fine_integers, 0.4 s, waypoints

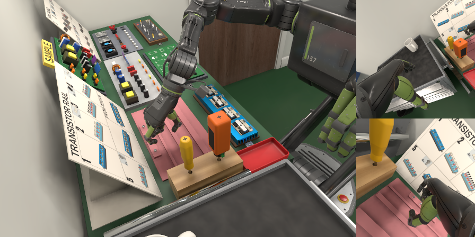R 635 -88 866, -1 1 -100, 99 14 -1, 35, tips 15 12 111, 15 81 111, 7 44 74, -10 40 66, -21 39 59. L 458 289 1124, 0 0 -100, -100 0 0, 96, tips 15 12 123, 21 -106 124, 4 -106 125, -13 -107 122, -28 -104 102. Base. Camera 814 425 1431, -30 -67 -68, -87 49 -10
63538,-8818,86639,-20485,-23610,2,3508,1527,1218,11089,1506,8083,11148,664,4369,7372,-977,4025,6576,-2128,3906,5949,45772,28870,112389,22207,-22189,-6,9600,1502,1197,12309,2111,-10565,12424,401,-10618,12530,-1256,-10691,12154,-2815,-10436,10223,0,0,0

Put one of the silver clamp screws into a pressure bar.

67212,-10002,83941,-23100,-21227,5,3523,1506,1269,11036,1503,8087,11142,665,4370,7383,-982,4020,6576,-2104,3903,5951,45794,28918,112362,22208,-22189,-11,9600,1501,1197,12309,2111,-10565,12424,401,-10618,12530,-1256,-10691,12154,-2815,-10436,10223,11,-20,-1
